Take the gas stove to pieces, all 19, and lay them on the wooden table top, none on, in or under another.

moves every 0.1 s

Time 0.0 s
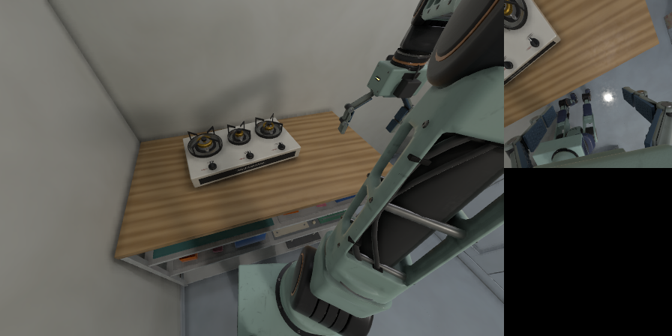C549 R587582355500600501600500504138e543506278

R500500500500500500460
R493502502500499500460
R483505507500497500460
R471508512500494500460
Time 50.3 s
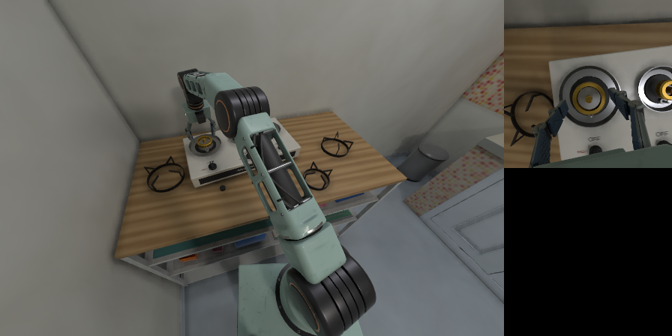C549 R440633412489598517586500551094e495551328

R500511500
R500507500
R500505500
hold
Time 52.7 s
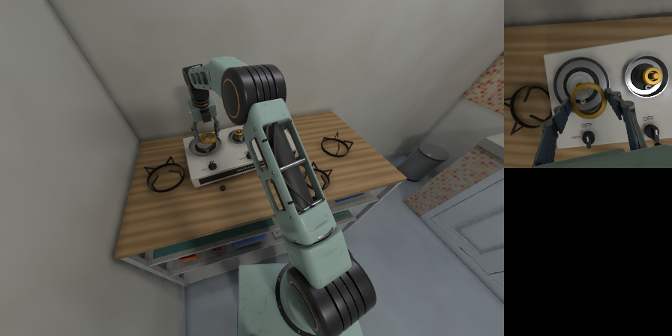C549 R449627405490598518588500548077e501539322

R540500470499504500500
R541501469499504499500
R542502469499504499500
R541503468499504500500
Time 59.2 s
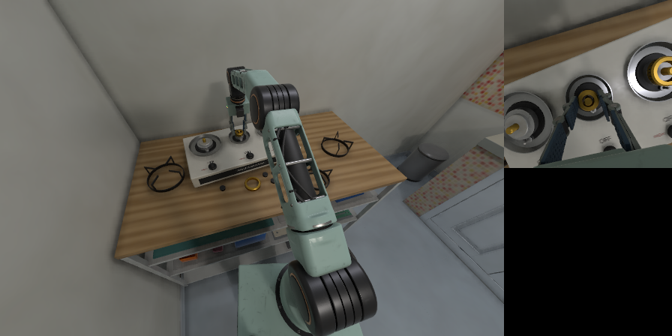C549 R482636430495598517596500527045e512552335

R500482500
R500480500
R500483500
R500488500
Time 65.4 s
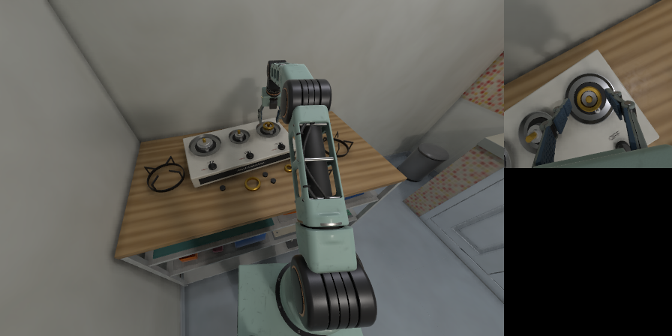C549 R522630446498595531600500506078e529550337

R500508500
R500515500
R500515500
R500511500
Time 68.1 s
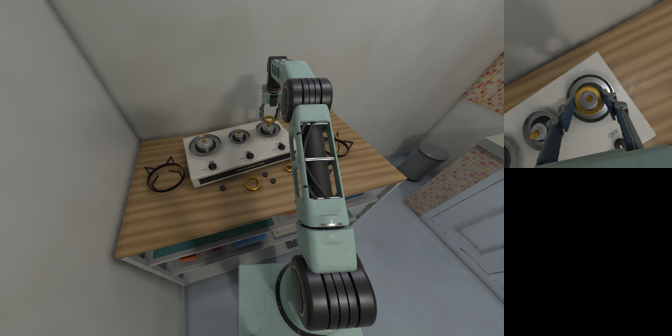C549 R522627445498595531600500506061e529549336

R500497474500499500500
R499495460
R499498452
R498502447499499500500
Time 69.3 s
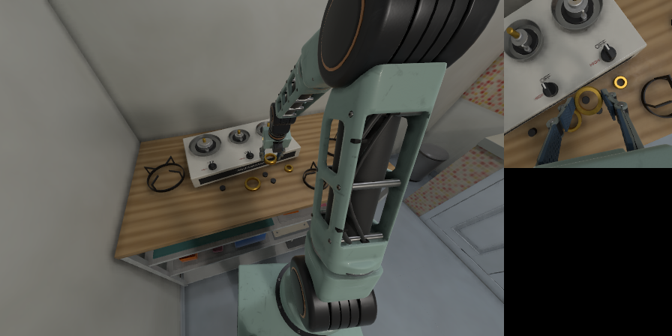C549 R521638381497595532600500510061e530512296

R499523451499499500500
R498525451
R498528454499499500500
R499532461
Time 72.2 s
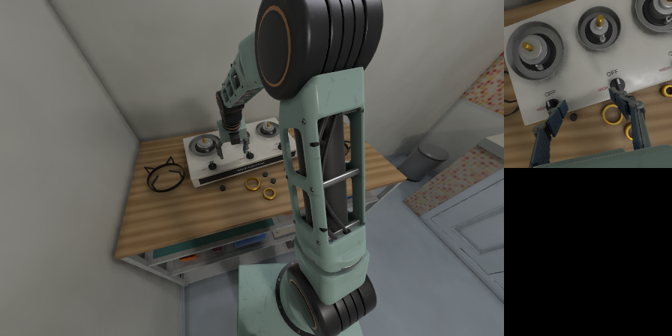C549 R477632385493597524594499533095e514517301

R458496532499493500500
R459497532499493500500
R457497532499493500500
R458499532499494500500
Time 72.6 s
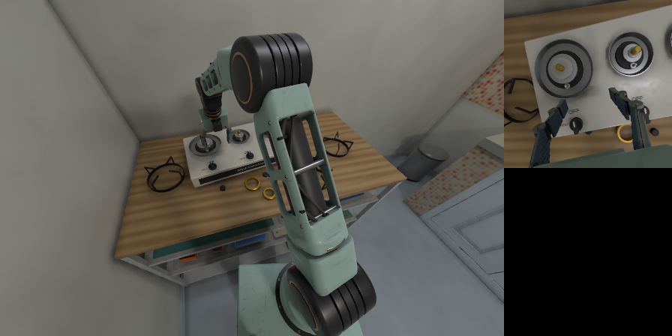C549 R458630399491598519590500543094e505529315

R459501531500494500500
R463503528500495500500
R472506521500497501500
R482509515501498501500
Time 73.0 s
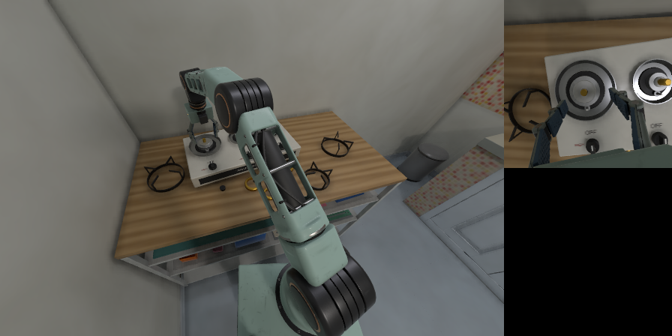C549 R442632410491598516587500549095e496547326

R490505508
hold
hold
hold
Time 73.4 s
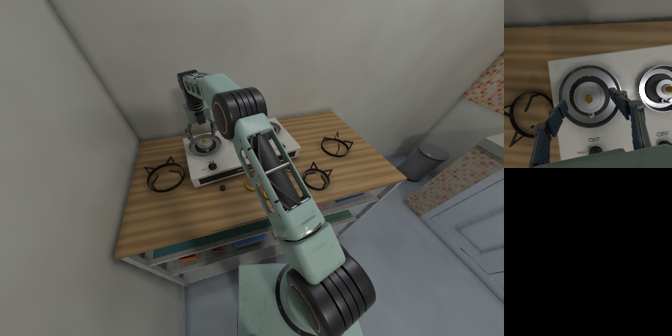C549 R440633412490598517586500550095e494551327

hold
hold
R500509501
R500517501
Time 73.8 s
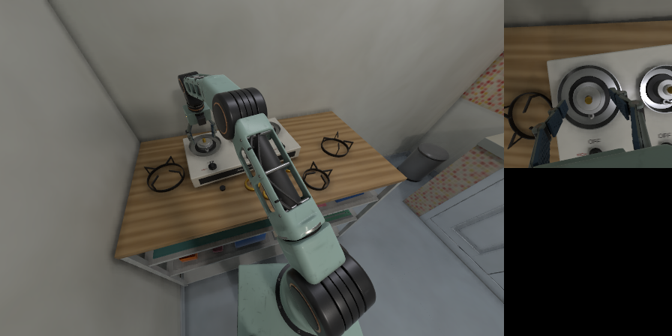C549 R440636412490598517586500550094e494551327

R500518501
R500513500
R500508500
R500505500
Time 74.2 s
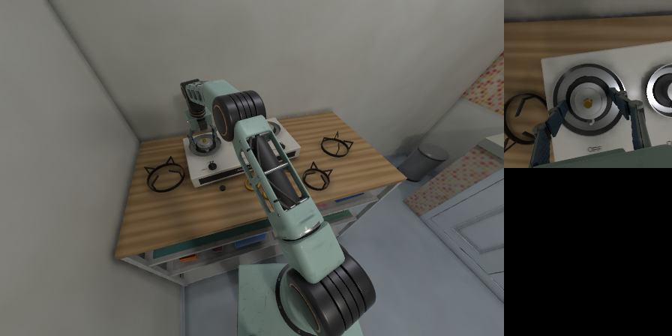C549 R440641412490598517586500550095e494553328

hold
hold
R500500500500500500480
hold
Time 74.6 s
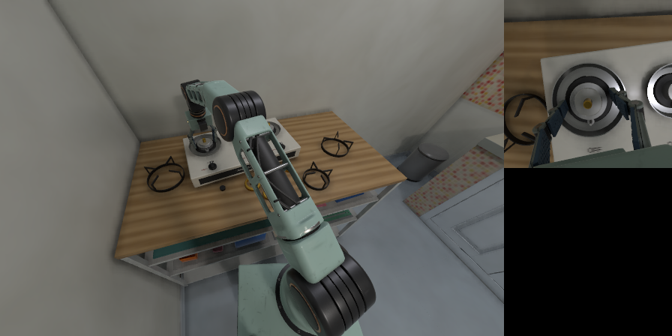C549 R440641412490598517586500550091e494553328

hold
hold
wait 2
R500499499500500500497
R500494499
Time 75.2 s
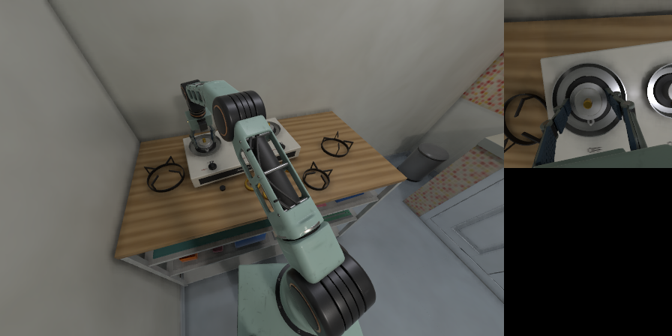C549 R440641412490598517586500550077e494553328

R500487500
R500477500
R500471500
R500472500
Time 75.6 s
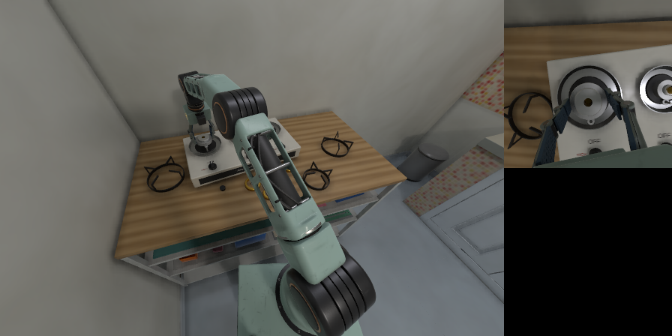C549 R440633412490598518586500550077e494551327

R500479500
R499488500
hold
hold
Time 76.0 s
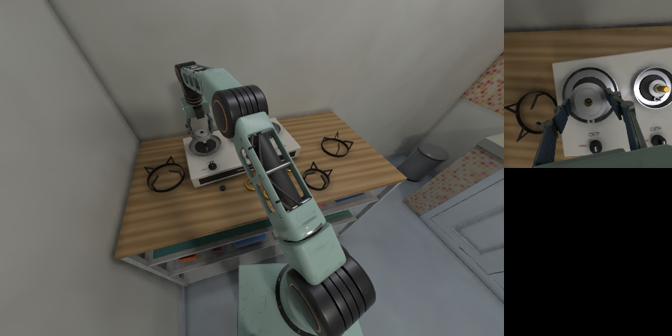C549 R440627412490598517586500550077e494550326

hold
R507498491
R515496481
R522494470500501500500
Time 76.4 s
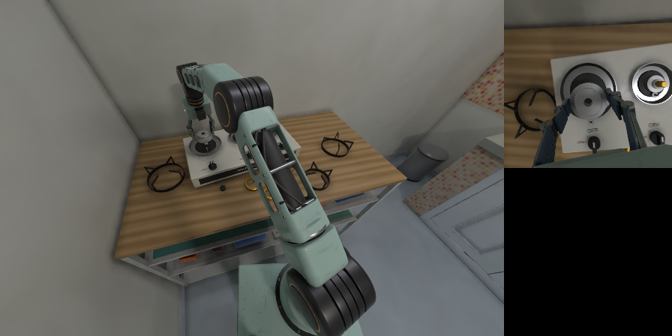C549 R443627408490598518586500550077e497543323

R526495463
R529497459
R530498458499501500500
R530502458
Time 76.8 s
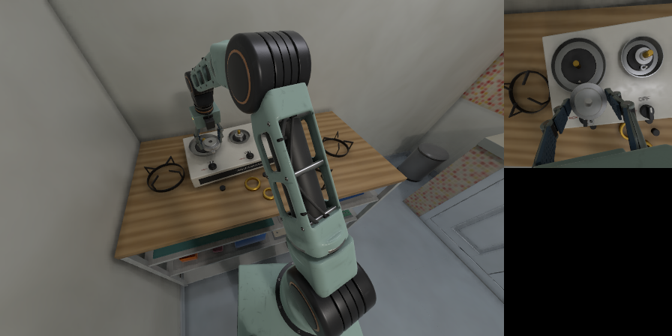C549 R455625391489598518587500549077e507524309

R530506458499501499500
R529510458499501499500
R529514458
R527518461499501500500
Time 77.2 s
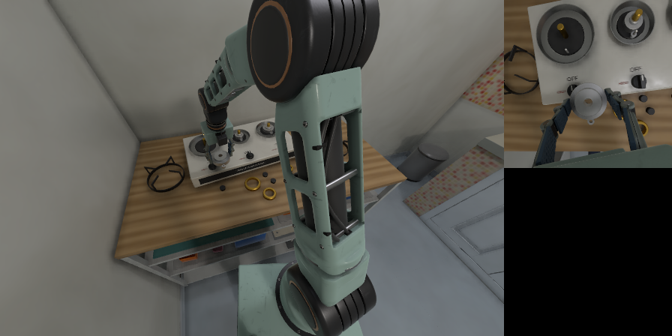C549 R468630373490598519588500548077e514514297

R527523462499502500500
R525528465
R523531467499501499500
R522533468
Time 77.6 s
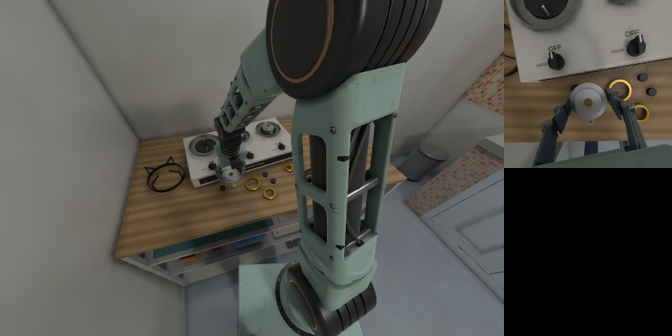C549 R479642357490598519589500546077e518511291

R522534469
R520535472
R516533477499501500500
R510528486
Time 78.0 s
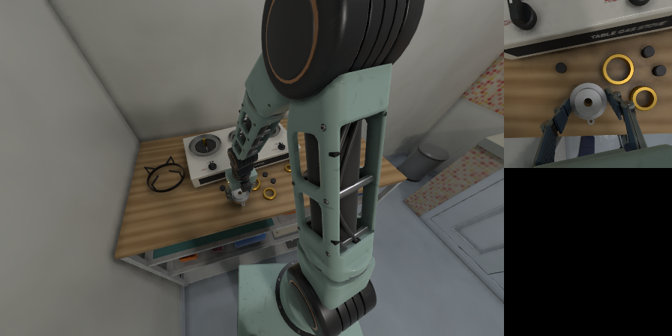C549 R488657345490598518589500545077e517513294

R504521494
R501515498
R500509500500500499517
R500503500
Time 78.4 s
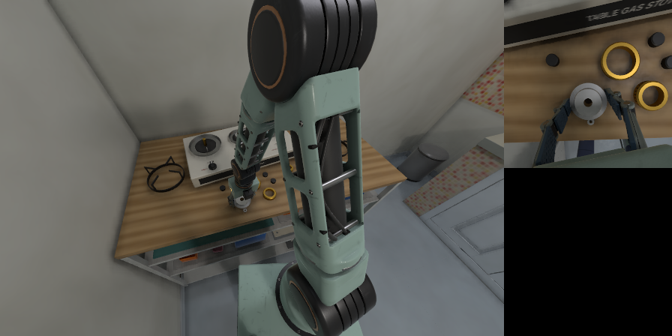C549 R489664344491598518589500545078e513516299

R500500500
hold
hold
hold
hold
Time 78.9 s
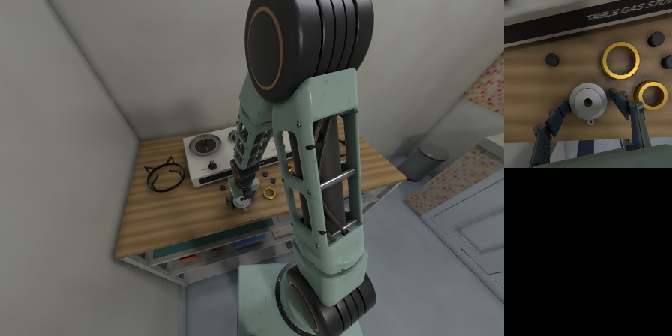C549 R489664343491598518589500545094e513516299

R500499500
hold
hold
hold
R500488500
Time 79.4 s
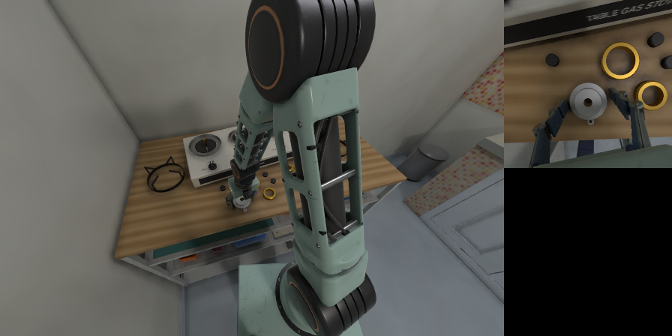C549 R489664343491598518589500545094e513516298

R500475502500500500468
R500465509
R499462520499501500500
R498463531499502500500
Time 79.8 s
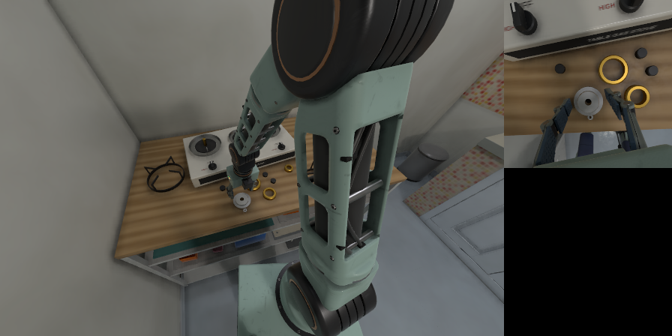C549 R489650348491598518590500545070e520510290

R497468540
R496472546500502500500
R497476547500504500500
R497479550500504500500
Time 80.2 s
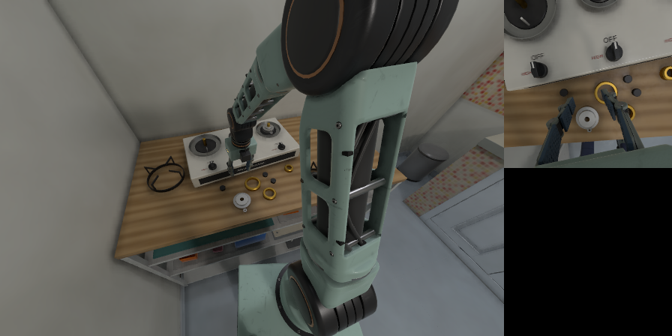C549 R487637367492598518591500541062e521512293

R497482550500503500500
R496484552500504500500
R496487552500504500500
R496491553501504500500
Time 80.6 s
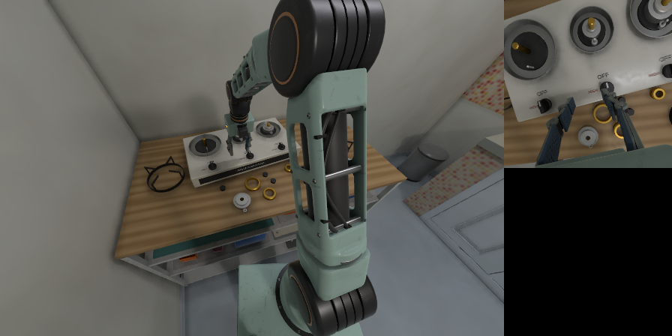C549 R485630390493598517593500536062e518519306

R497494555501504500500
R496497554501503500500
R496500554501503500500
R496503552501503500500
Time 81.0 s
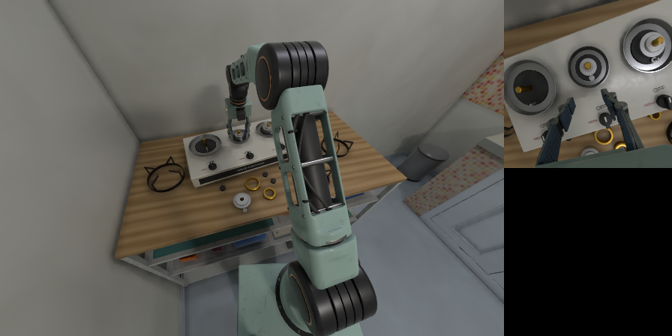C549 R484628413495599516595500531062e515533322

R496506548501503500500
R496510536
R497513523
R499508511502501500500
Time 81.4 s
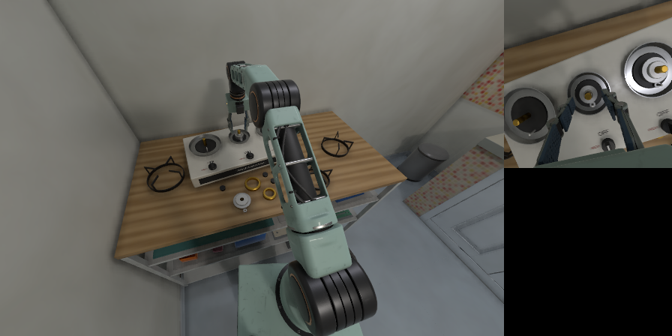C549 R482632429495599516596500528062e512551334

hold
hold
hold
R500508500
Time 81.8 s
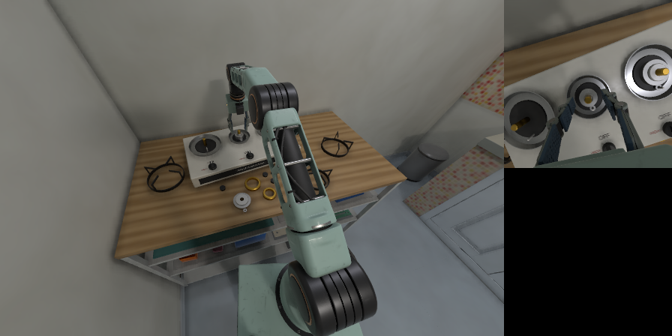C549 R482633430495598517596500527062e512551335

R499516499
R499517500
R500513500
R500508500
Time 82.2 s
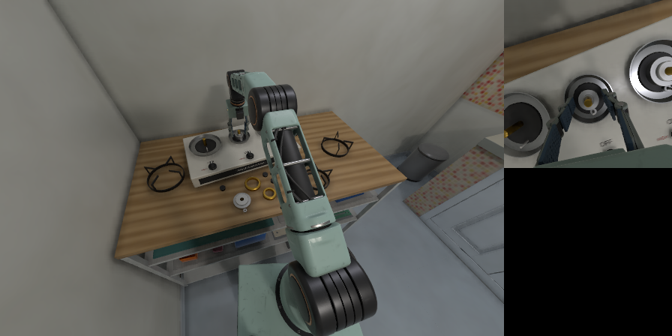C549 R482639430495598517596500527062e511553335

R500505500
R500502500
hold
hold
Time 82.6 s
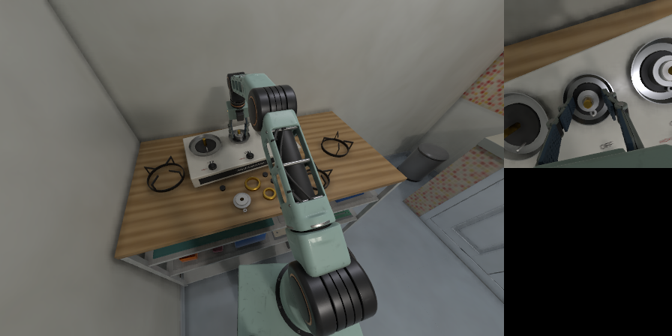C549 R482641430495598517596500527062e511553336

R500500500500500501480
hold
R500500500500500500500
hold
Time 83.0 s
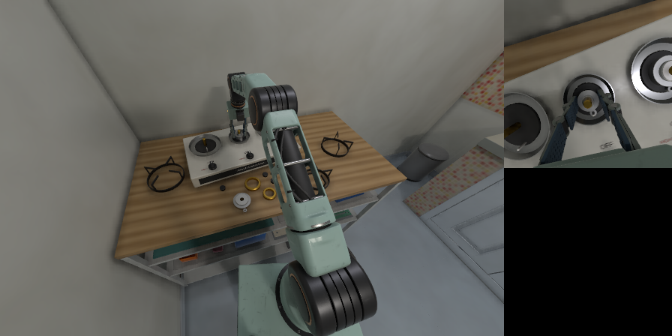C549 R482641430495598517596500527045e512553335

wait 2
R500499500
R500494500
R500487500
R500478500
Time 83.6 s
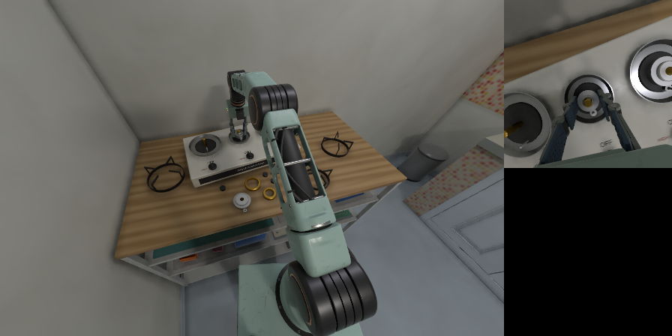C549 R482638430495598518596500527045e512552335

R500473500
R500474500
R500480500
R500489500
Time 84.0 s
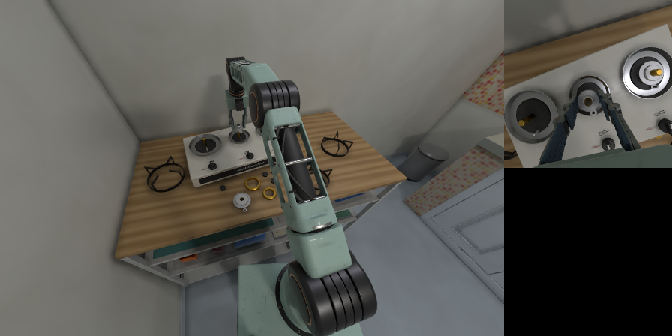C549 R482627430495598518596500528045e512550334

R500496500
hold
hold
R508498492
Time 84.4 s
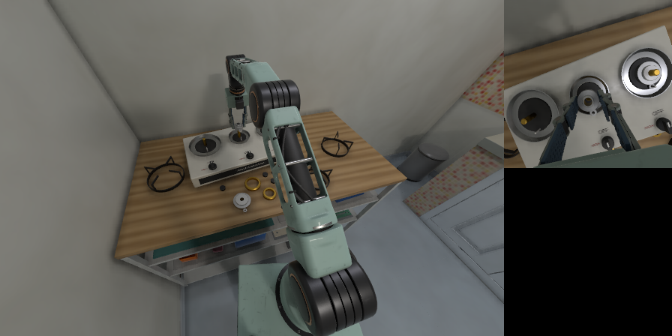C549 R483627429495598517596500528045e512550334

R518497484500502500500
R528495476500503500500
R533495470499504500500
R535497467499504500500
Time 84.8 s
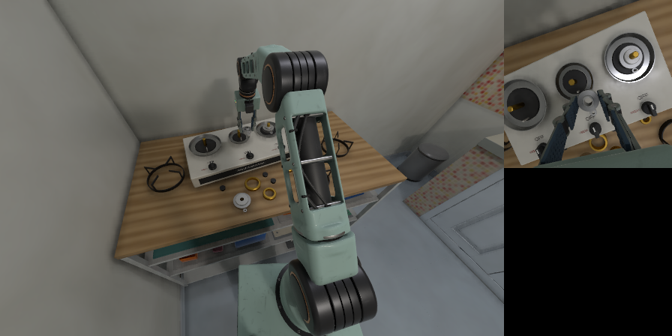C549 R495625418495598518597500523045e518535325

R537499466499505500500
R537503465499505500500
R538506465499505499500
R537510466499505499500
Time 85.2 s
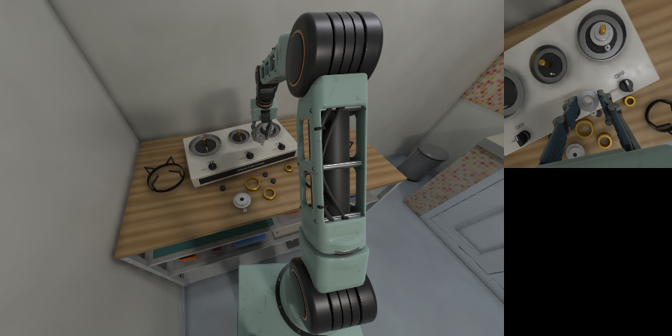C549 R512627403497598519599500515045e525522312

R536514467499506500500
R535519468499505500500
R533524470499504500500
R531529471499504500500
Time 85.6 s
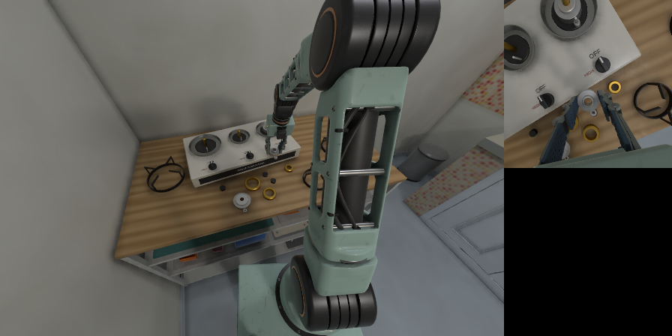C549 R527636389498598518600500508045e531517305

R530532473499504500500
R528533475500504500500
R526534476500503499500
R523534477500503499500
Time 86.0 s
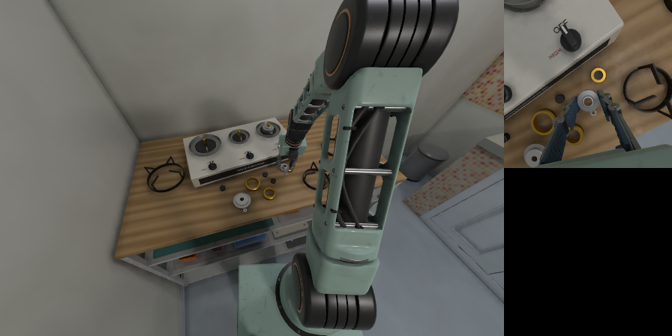C549 R539651378499598518600500503045e535517306

R519533481
R512528489499501500500
R505522496
R502515499
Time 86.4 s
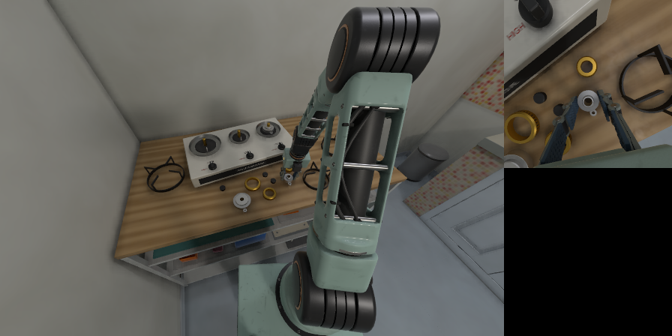C549 R544663374500598517600500501045e539521311

R500509500501500500517
R500502499
R500499500500500500500
hold
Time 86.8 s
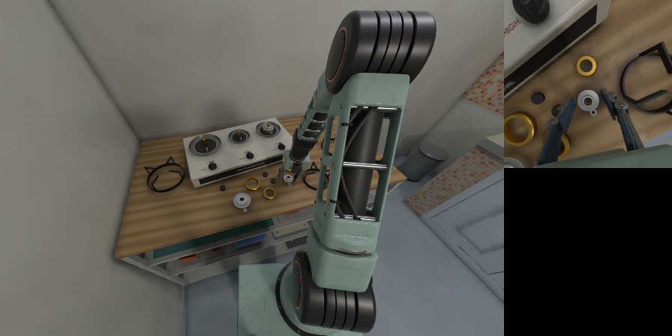C549 R544664374500598518600500501062e539522312

hold
hold
R500489500
R500476500
R500465501
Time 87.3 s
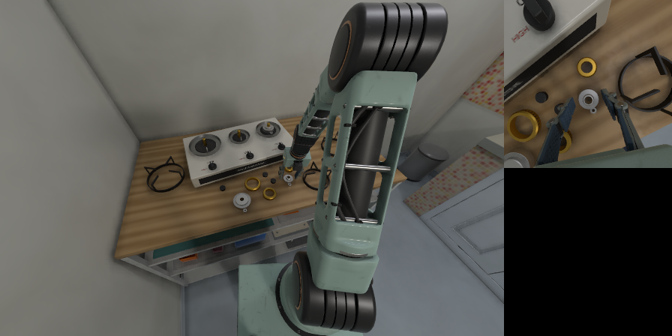C549 R544659374500598518600500501062e539519309

R499458504500500500516
R496457512
R493460522501500500500
R490469533
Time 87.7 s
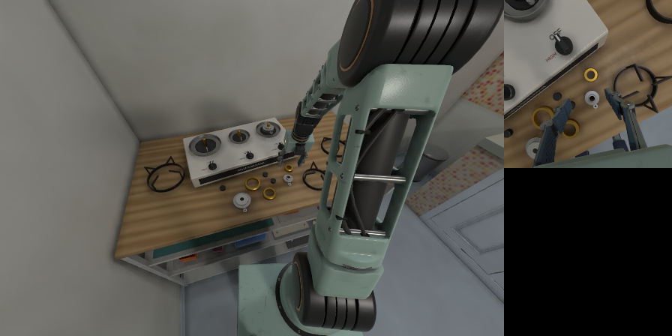C549 R542640380500598519600500501078e537514300

R488477541502499500500
R487485547
R486489548503499500500
R485493548504499500500
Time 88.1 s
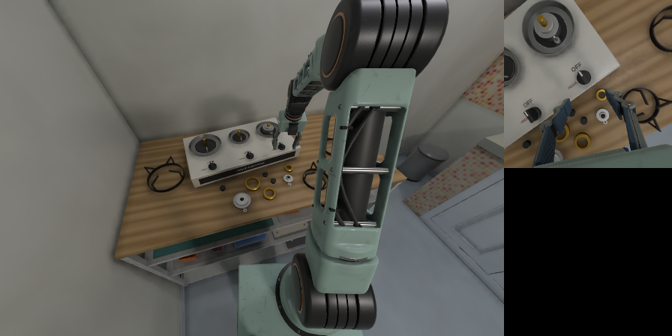C549 R536632399499598522600500503078e534519308

R485493548504499500500
R486495549504499500500
R486496549504499500500
R485498549504499500500
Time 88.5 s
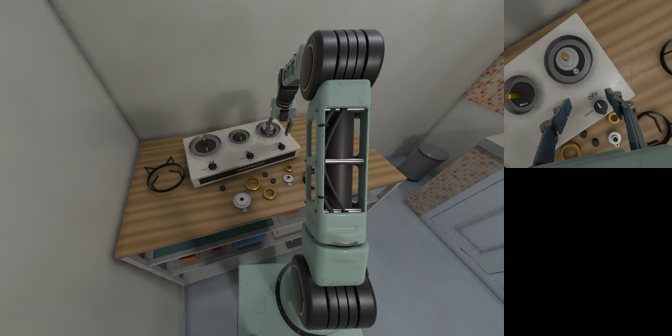C549 R530630420499597526600500504078e532529321

R485499549504498500500
R487501546504499500500
R488504542504499500500
R491508531
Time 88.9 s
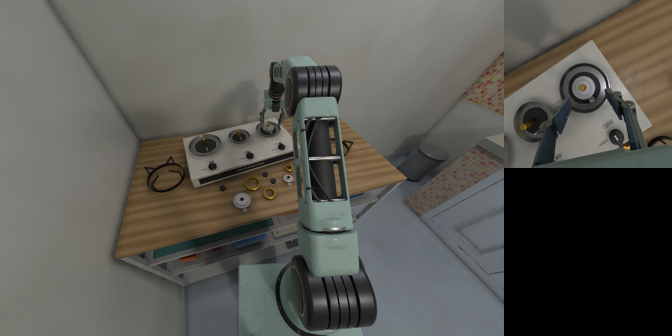C549 R524630440499596529600500506078e529544334

R494510520
R497506510502500501500
hold
hold
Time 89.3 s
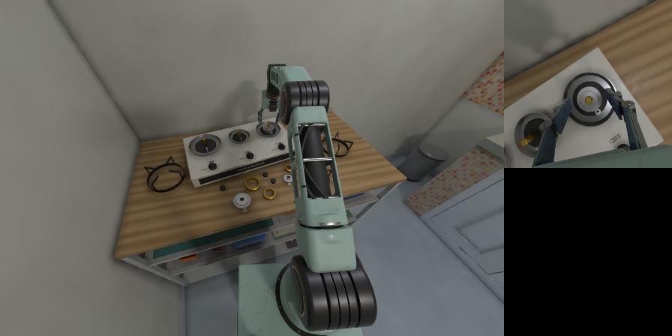C549 R522633445498595531600500506078e529551337

hold
hold
R500508500
R500516500
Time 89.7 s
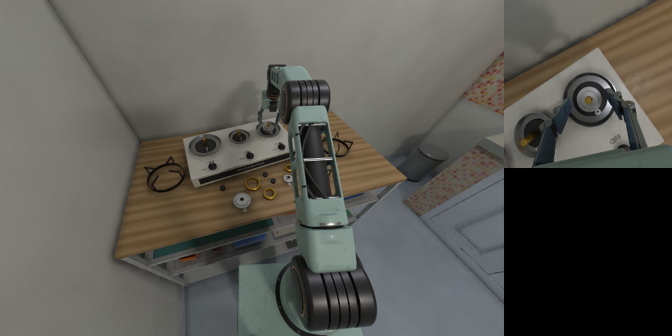C549 R522634446498595532600500506078e529551337

R500518500
R500513500
R500508500
R500505501
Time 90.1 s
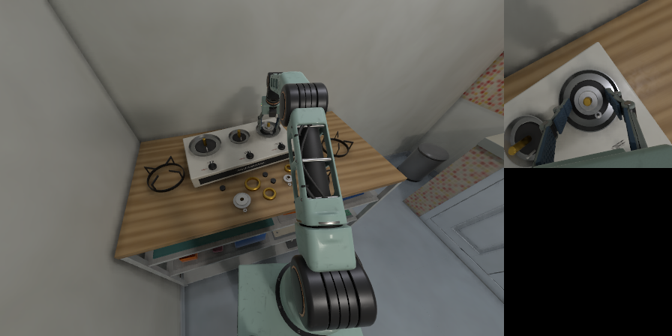C549 R522640445498595531600500506078e529553338

hold
hold
R500499500500500500480
hold
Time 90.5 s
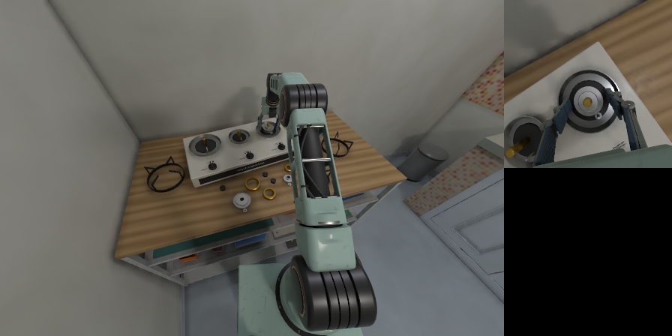C549 R522641446498595531600500506075e529553338

hold
hold
hold
R500495500
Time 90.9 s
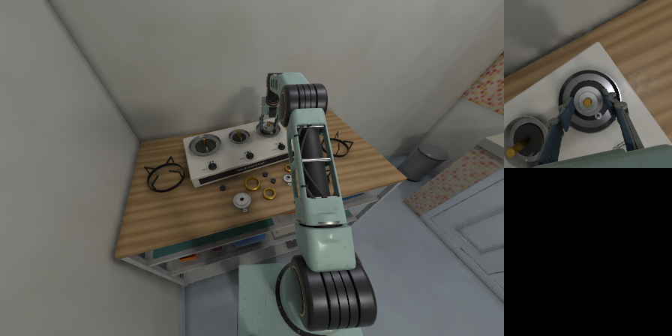C549 R522641446498595531600500506061e529553338

R500487500500500500496
R500478500
R500473499
R500474499
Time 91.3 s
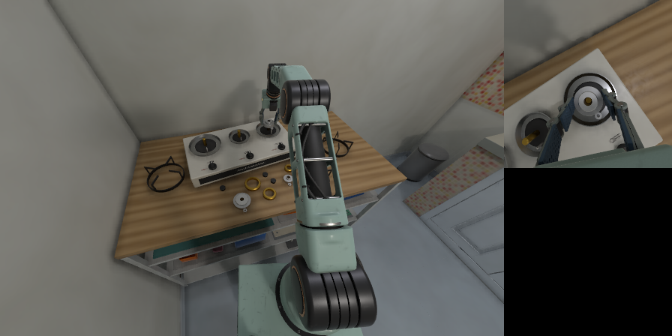C549 R522631445498595531600500506061e529550337

R500479500
R500488500
hold
hold
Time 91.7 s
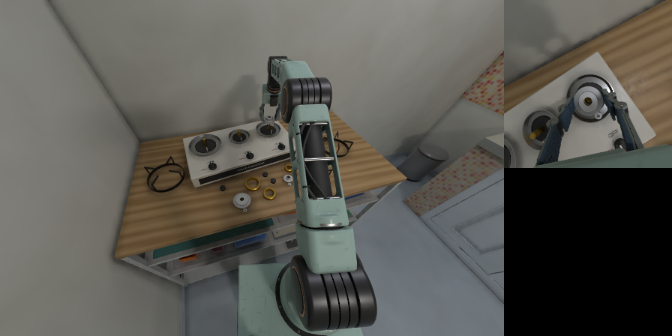C549 R522627445498595531600500506061e529549336

R511499494500501500500
R523498488500502500500
R534497482500504500500
R541499478500505500500
